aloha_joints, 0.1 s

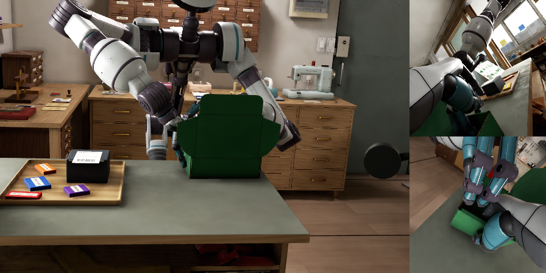R joints 137 41 -134 97 -37 33 115, 718 -135 890, 0 0 -100, 13 99 0, 3, tips 21 49 151, 28 72 154, 6 74 153. L joints 58 27 -39 115 73 -39 -25, 649 -122 982, 25 -66 -71, -24 66 -71, 4, tips 21 -46 153, 30 -70 155, 6 -70 154. Torso joints 435. Base. Camera 2173 -510 1361, -93 27 -24, 27 96 6
[1.014, 0.479, -0.679, 2.014, 1.276, -0.687, -0.437, 0.03, 0.021, -0.046, 0.153, 0.030, -0.070, 0.155, 0.006, -0.070, 0.154, 2.389, 0.712, -2.342, 1.693, -0.647, 0.577, 2.007, 0.03, 0.021, 0.049, 0.151, 0.028, 0.072, 0.154, 0.006, 0.074, 0.153, 0.435, 0.000, 0.000, 0.000]

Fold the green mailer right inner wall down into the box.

[1.011, 0.476, -0.679, 2.009, 1.265, -0.682, -0.433, 0.04, 0.021, -0.046, 0.153, 0.030, -0.071, 0.155, 0.006, -0.070, 0.155, 2.391, 0.711, -2.345, 1.694, -0.648, 0.574, 2.009, 0.00, 0.025, 0.076, 0.138, 0.029, 0.051, 0.145, 0.007, 0.064, 0.149, 0.435, 0.000, 0.000, 0.000]
